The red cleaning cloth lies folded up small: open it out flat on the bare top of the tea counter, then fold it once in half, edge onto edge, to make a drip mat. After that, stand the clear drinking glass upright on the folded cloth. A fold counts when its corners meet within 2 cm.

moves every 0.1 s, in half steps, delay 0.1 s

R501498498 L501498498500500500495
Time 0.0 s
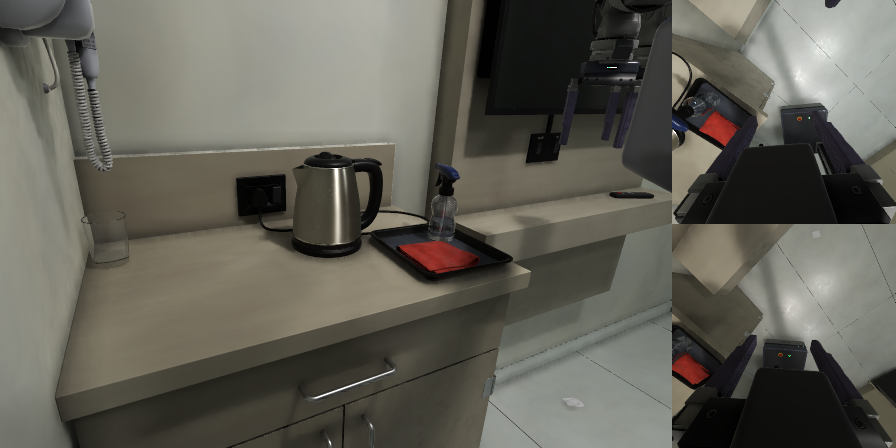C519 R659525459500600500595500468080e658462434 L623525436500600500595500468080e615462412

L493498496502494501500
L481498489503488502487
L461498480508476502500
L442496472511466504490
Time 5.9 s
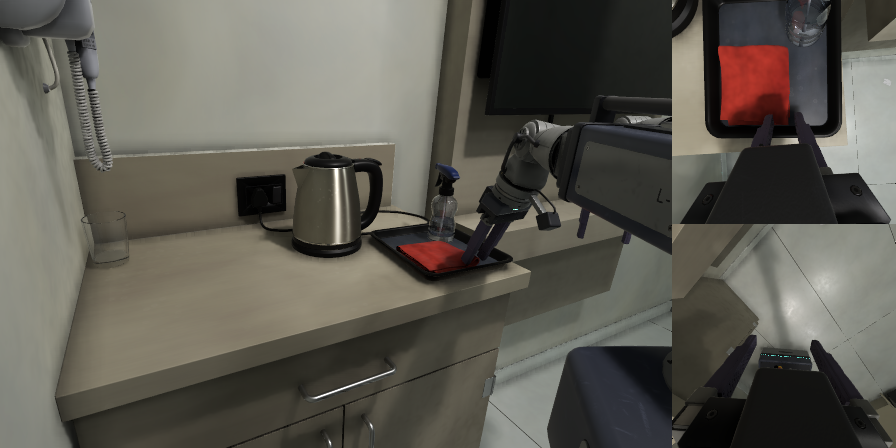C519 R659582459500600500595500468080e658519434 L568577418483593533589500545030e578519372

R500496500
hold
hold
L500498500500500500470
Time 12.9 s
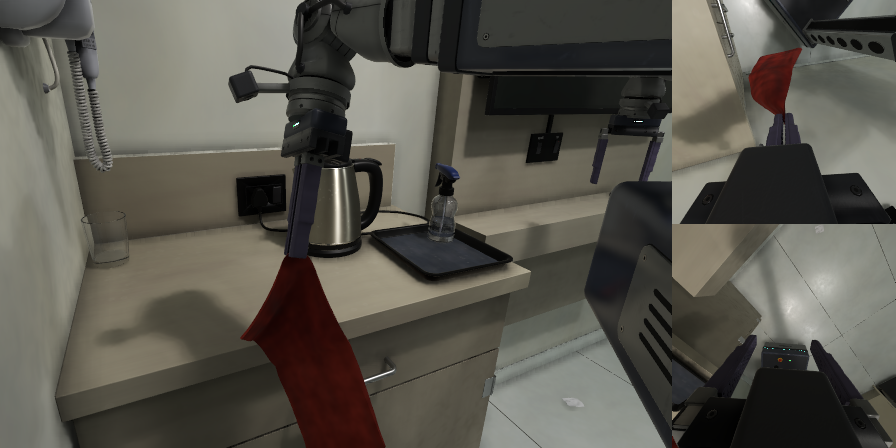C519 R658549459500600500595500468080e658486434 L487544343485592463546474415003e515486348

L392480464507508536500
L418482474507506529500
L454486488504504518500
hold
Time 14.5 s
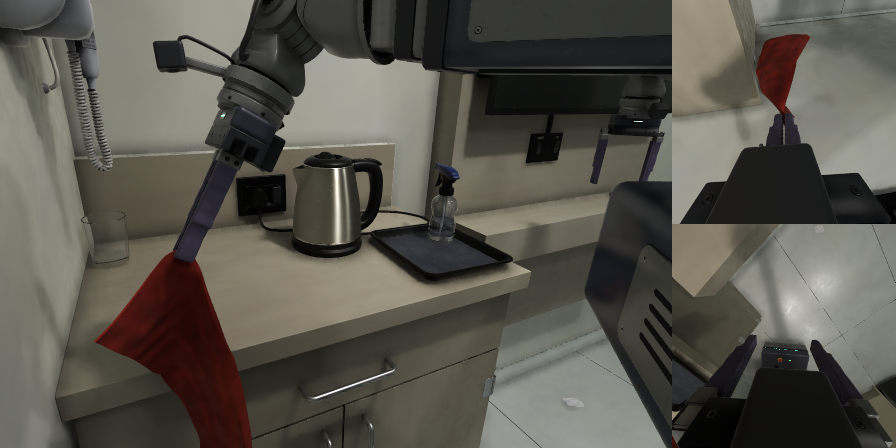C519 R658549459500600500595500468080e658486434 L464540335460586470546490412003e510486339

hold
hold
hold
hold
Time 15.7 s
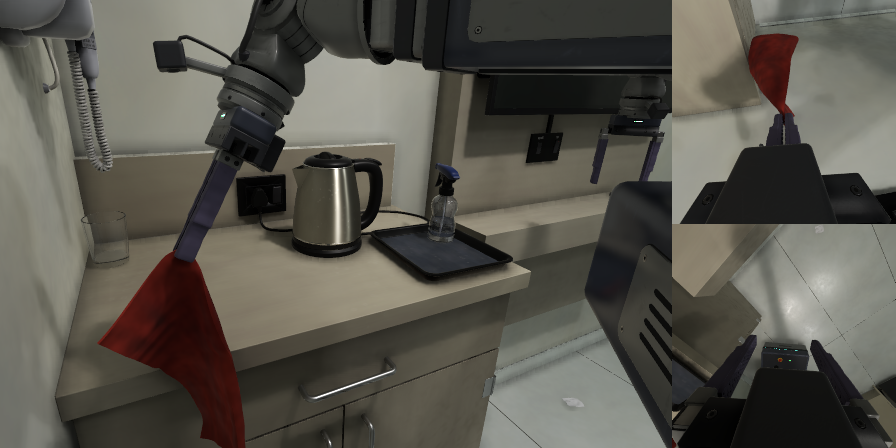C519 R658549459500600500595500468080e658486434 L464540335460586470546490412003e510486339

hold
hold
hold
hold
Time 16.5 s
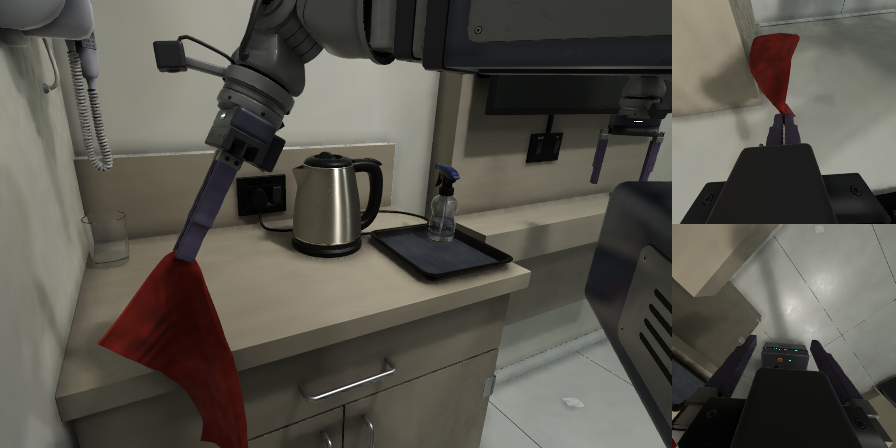C519 R658549459500600500595500468080e658486434 L464540335460586470546490412003e510486339

hold
hold
hold
hold
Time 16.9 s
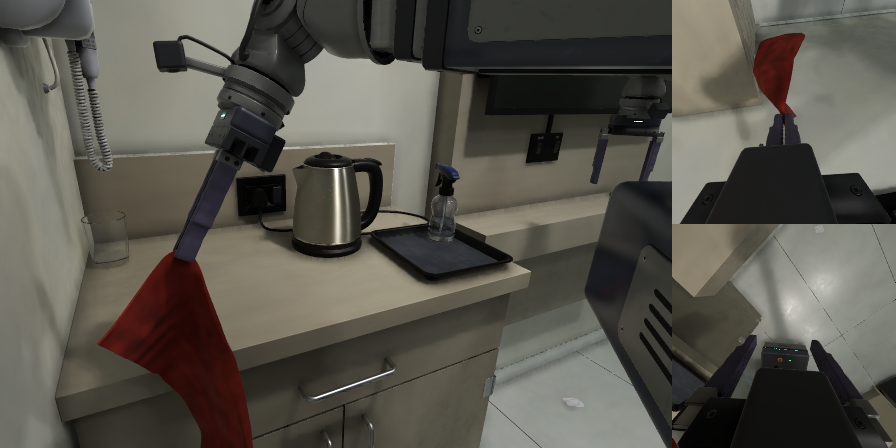C519 R658549459500600500595500468080e658486434 L464540335460586470546490412003e510486339

hold
hold
hold
hold
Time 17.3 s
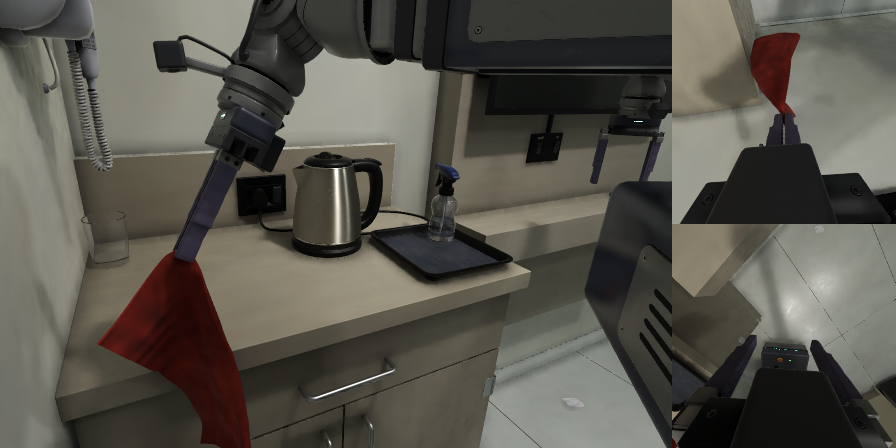C519 R658549459500600500595500468080e658486434 L464540335460586470546490412003e510486339

hold
hold
hold
hold
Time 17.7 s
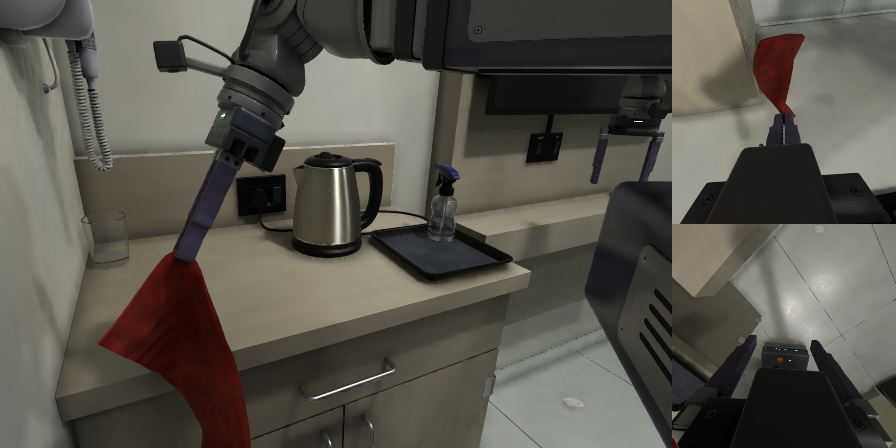C519 R658549459500600500595500468080e658486434 L464540335460586470546490412003e510486339

hold
hold
hold
hold
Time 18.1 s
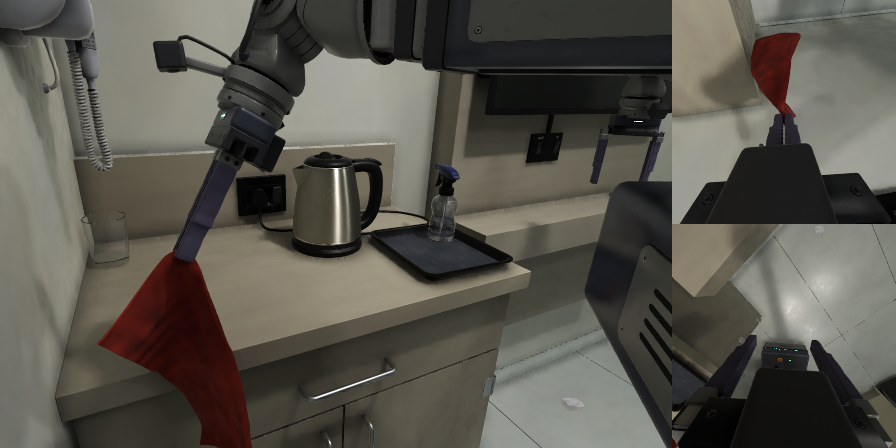C519 R658549459500600500595500468080e658486434 L464540335460586470546490412003e510486339

hold
hold
hold
hold
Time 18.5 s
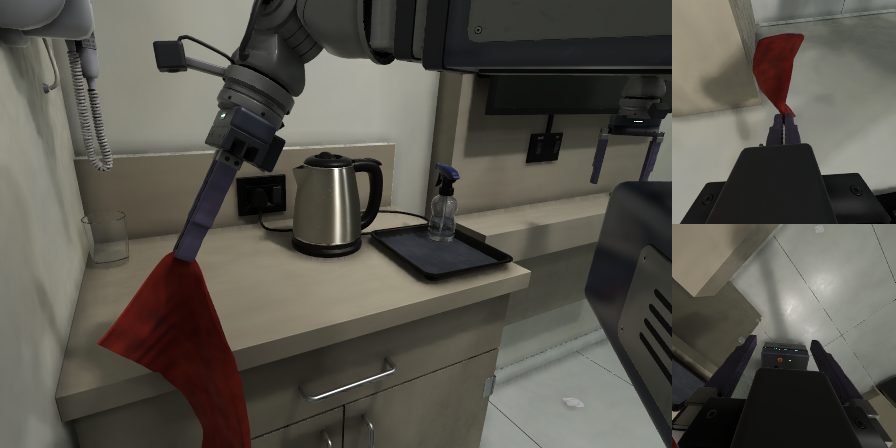C519 R658549459500600500595500468080e658486434 L464540335460586470546490412003e510486339

hold
hold
hold
hold
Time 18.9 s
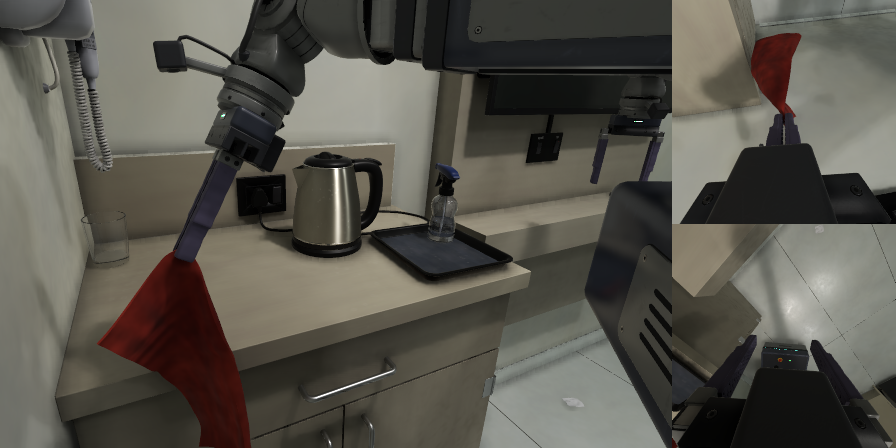C519 R658549459500600500595500468080e658486434 L464540335460586470546490412003e510486339

hold
hold
hold
hold
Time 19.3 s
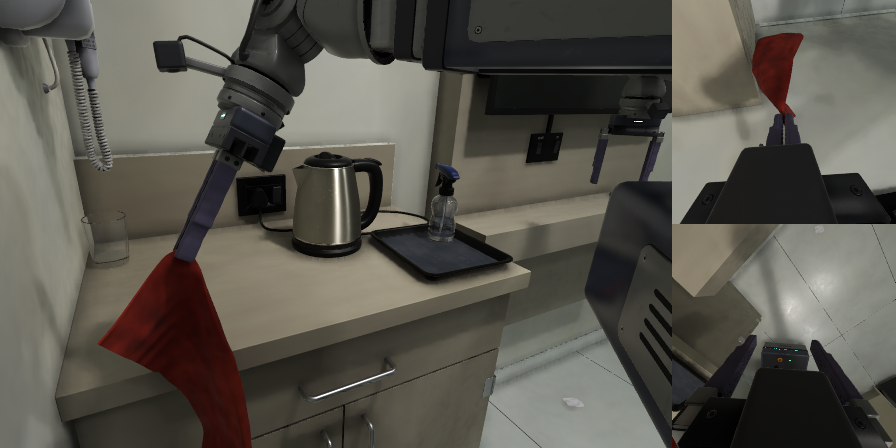C519 R658549459500600500595500468080e658486434 L464540335460586470546490412003e510486339

hold
hold
hold
hold
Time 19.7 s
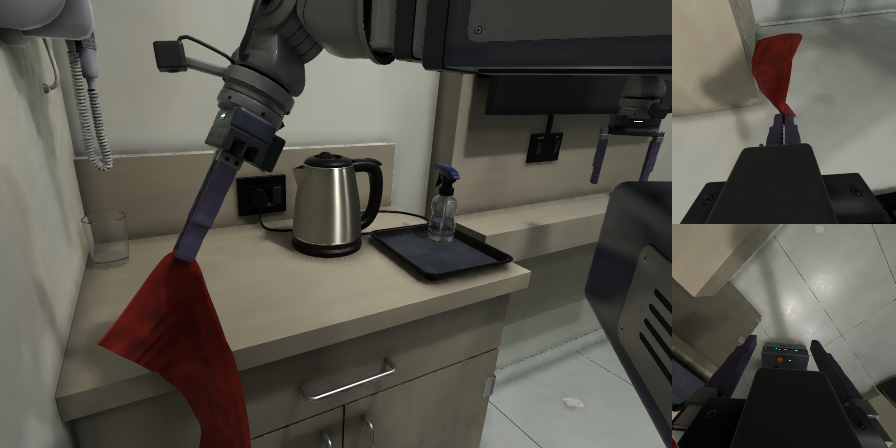C519 R658549459500600500595500468080e658486434 L464540335460586470546490412003e510486339

hold
hold
hold
hold
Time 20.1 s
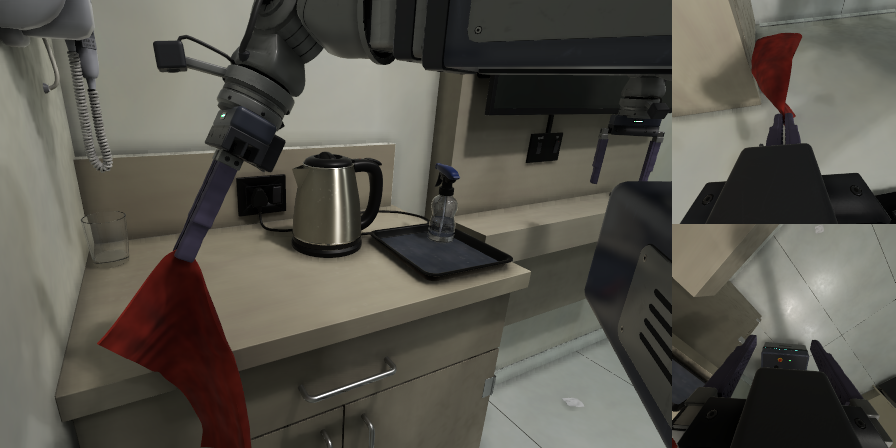C519 R658549459500600500595500468080e658486434 L464540335460586470546490412003e510486339

hold
hold
hold
hold
hold
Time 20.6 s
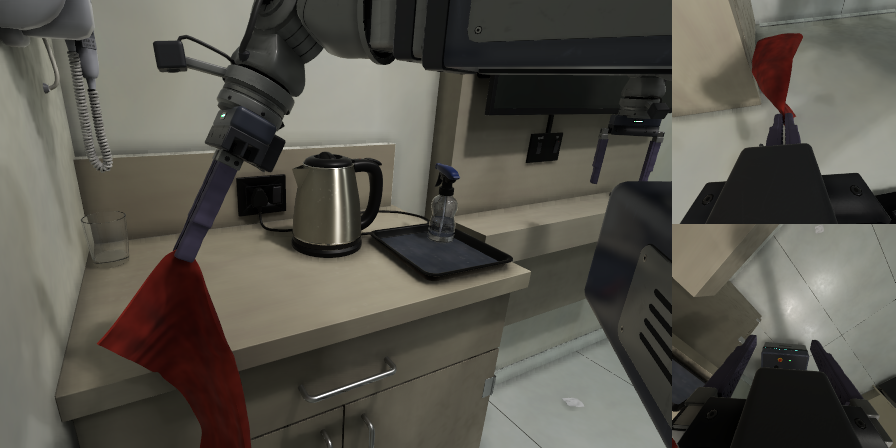C519 R658549459500600500595500468080e658486434 L464540335460586470546490412003e510486339

hold
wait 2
R501502498 L503500499
R501510498e500512500 L503510499e502512501
R501526498e500526500 L502524501e502526501
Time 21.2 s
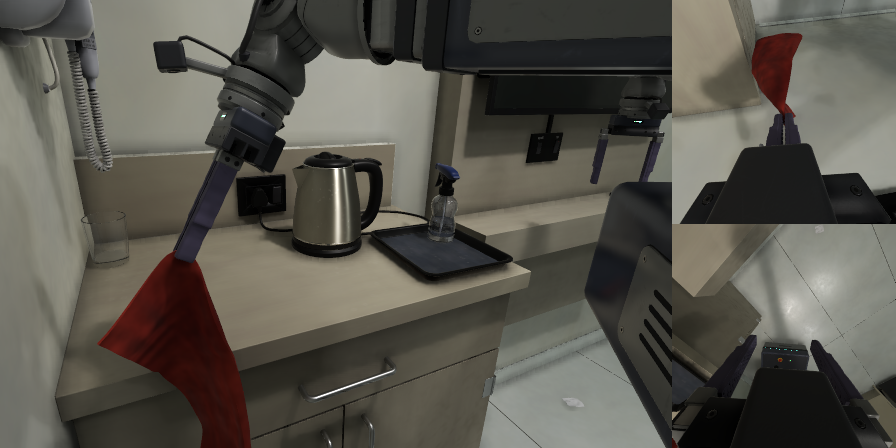C519 R658549459500600500595500468080e658486434 L464541335460586470546490412003e510486339

R503540499e500540500 L502540501e499540502
R502554501e500548500 L500552500e497548498
R502564501e500550500 L501562498e493550496
R501564498e500550500 L501562498e495550497
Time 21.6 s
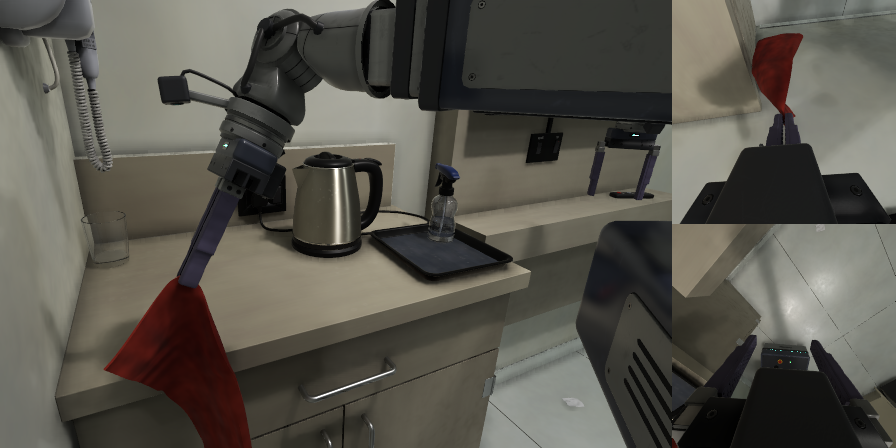C519 R658557459500600500595500468080e658493434 L464549335460587470546490412003e510493339

R501560498e501550498 L503556499e498550499
R501562498e500550500 L503556499e500550500
R502562501e500550500 L503556499e500550500
R503562499e500550500 L503556499e500550500
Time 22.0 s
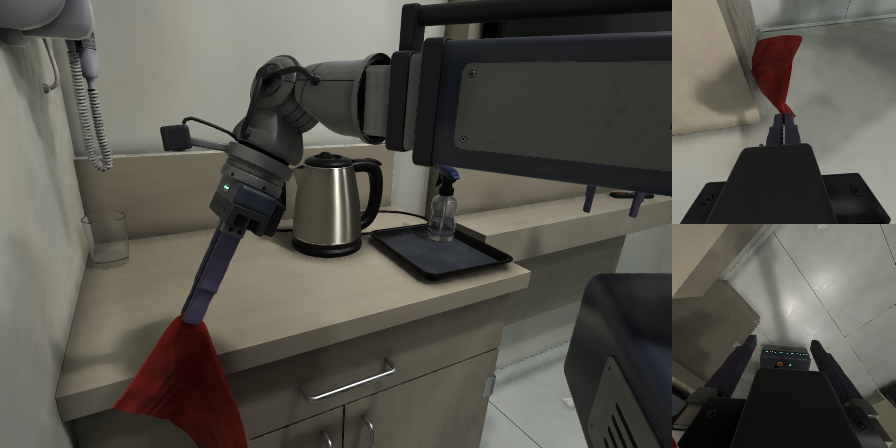C519 R658567459500600500595500468080e658503434 L464559335461587471546491412003e509503339

R503562499e500550500 L500556500e500550500
R501560498e500550500 L500554500e499550502
R501558498e500550500 L500552500e502550501
R500550500e500550500 L503544499e505550503
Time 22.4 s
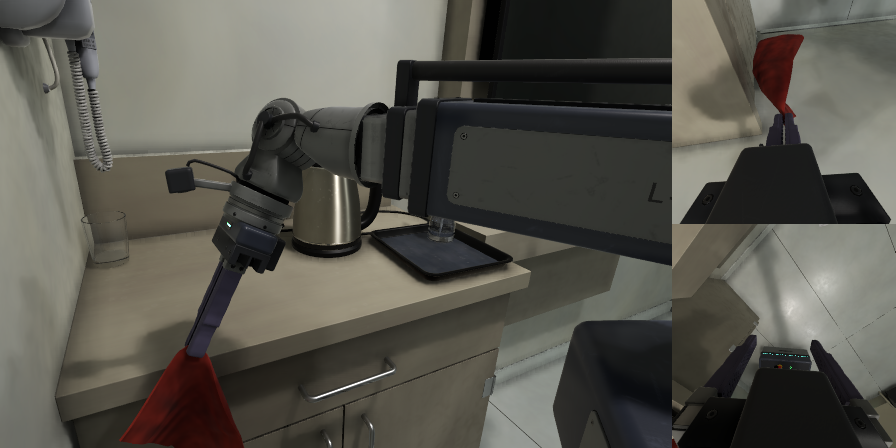C519 R658577459500600500595500468080e658513434 L464569335461587470546491412003e509513339

R502534501e500536500 L503530499e505536503
R502516501
hold
hold
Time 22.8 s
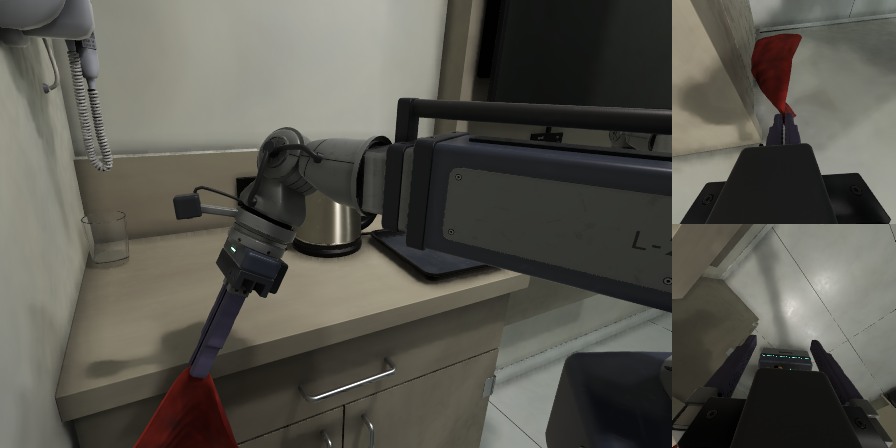C519 R658583459500600500595500468080e658520434 L464574335460586470546490412003e510520339

hold
hold
hold
hold
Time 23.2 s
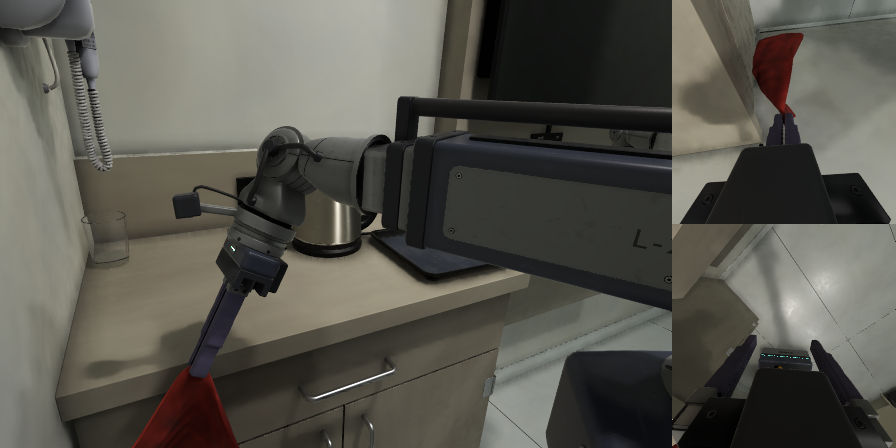C519 R658582459500600500595500468080e658520434 L464574335460586470546490412003e510520339

L502498501501494503500
L502496501502486504500
L499496502503474506500
R501498498 L496494507507468508500
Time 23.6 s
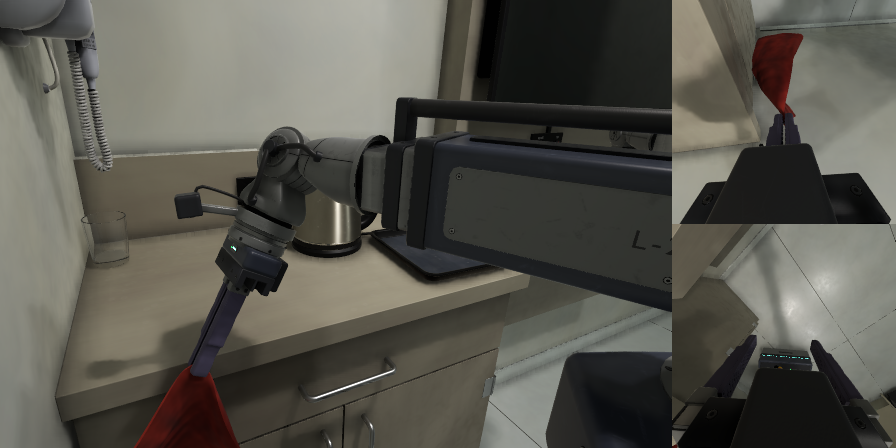C519 R658583459500600500595500468080e658520434 L464574335460586468551492415003e510520340

L489496519508466509500
L482496536509470508500
L475498560509480505500
L471500580509494505500
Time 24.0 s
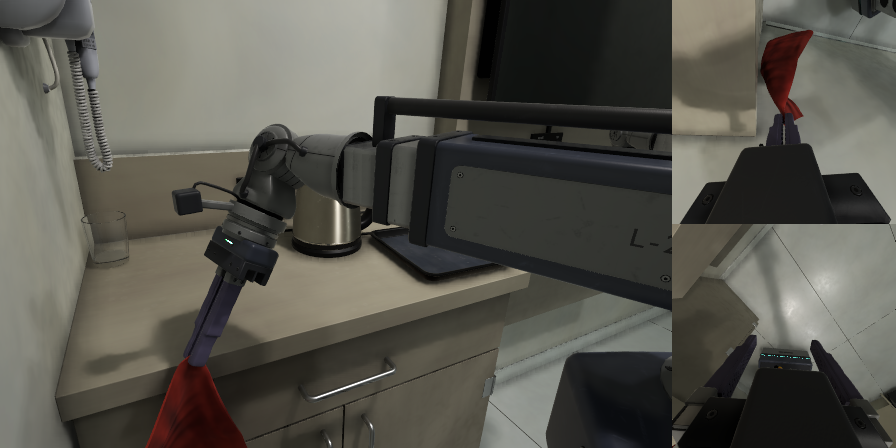C519 R658583459500600500595500468080e658520434 L461574340463586464568499427003e506520345

L475502589510504503500
L480502588512512502500
L486502577512520502500
L490500566510526503500
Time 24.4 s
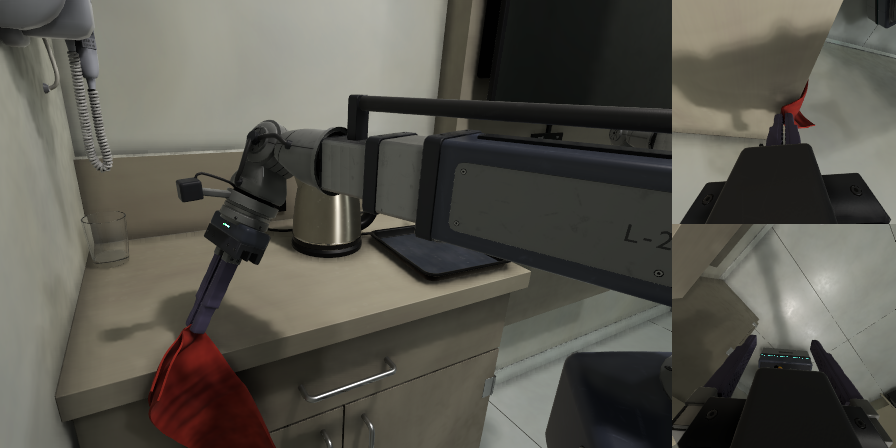C519 R658583459500600500595500468080e658520434 L456575356460587471566505425003e501520357

L494498554508530502500
L495498550508530502500
L496498548506530501500
L496500551505530498500
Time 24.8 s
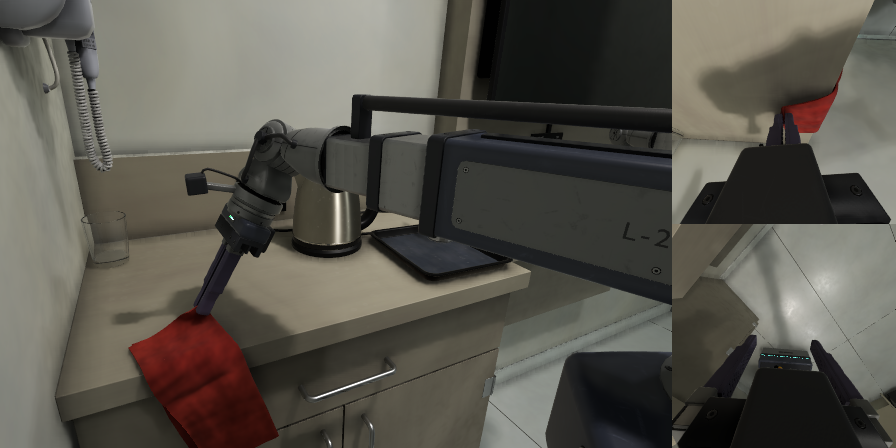C519 R658583459500600500595500468080e658520434 L455575367455588483551510414003e502520360

L496502555505532496500
L497504563506530494500
L496504567508530493500
L497504570509530492500
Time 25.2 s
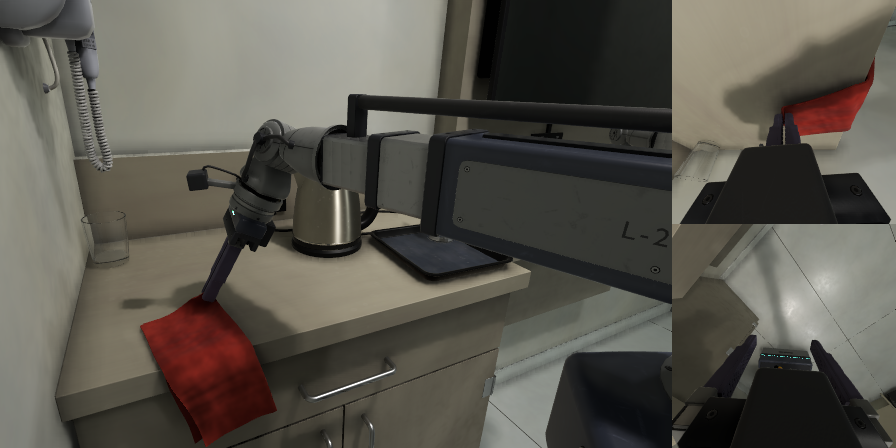C519 R658583459500600500595500468080e658520434 L454576378455589495533512406003e501520363

L500504569511530493500
L500502569510528494500
L501500572510528494500
L498500572508528493500
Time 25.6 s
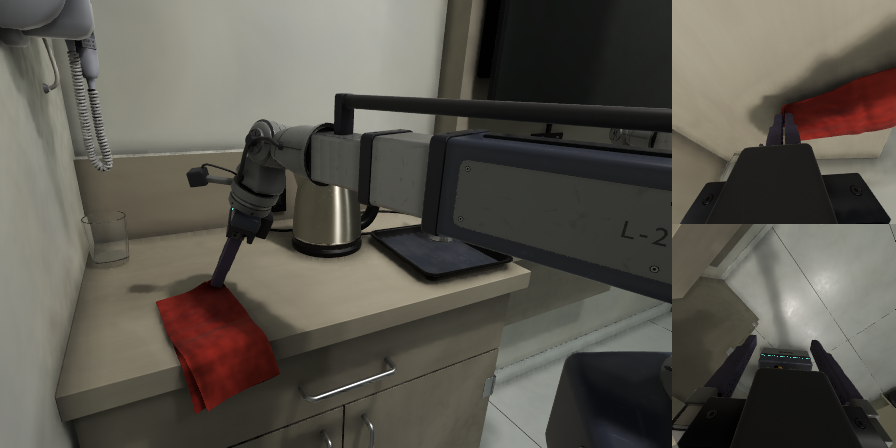C519 R658583459500600500595500468080e658520434 L454577392459591509515517403003e498520368

L498500572509528492500
L496502571506528490500
L498504568503526486500
L497506565503524483500
